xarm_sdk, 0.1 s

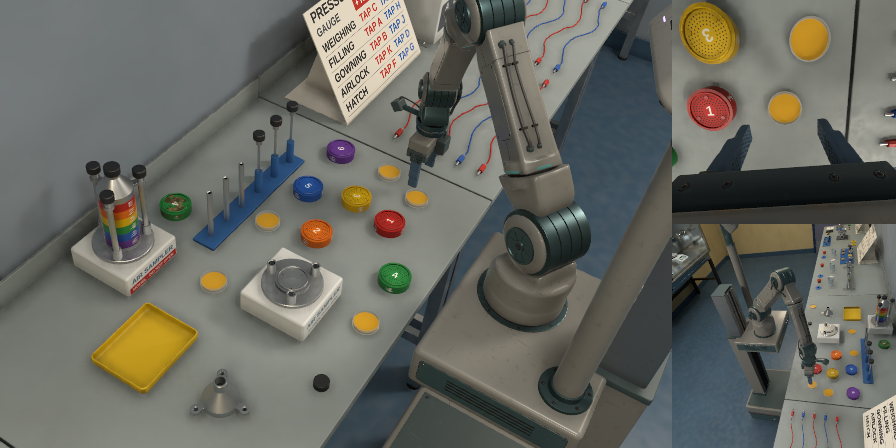R 398 -286 91, 0 0 -100, 0 -100 0, 75. Base. Camera -51 996 1249, 32 -63 -71, -85 -52 8
arm.set_servo_cartesian([398.3, -286.1, 91.1, -179.9, 0.2, 0.3])
arm.set_gripper_position(580)
base.move(0.0, 0.0, 0.0)

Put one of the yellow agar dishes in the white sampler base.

arm.set_servo_cartesian([397.7, -287.4, 69.0, -180.2, 0.1, 0.2])
arm.set_gripper_position(577)
